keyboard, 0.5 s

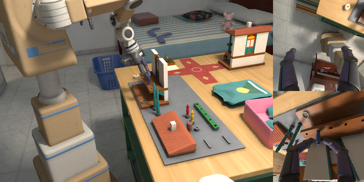R 21 533 1143, 41 91 -3, 13 -2 99, 24, tips 0 -21 146, 0 20 146. L -321 348 1513, 0 100 0, 56 0 -83, 126, tips 0 75 146, 0 -74 147. Base. Camera 1457, -3 47 88, 100 7 0

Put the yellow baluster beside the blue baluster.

R> r18 z2
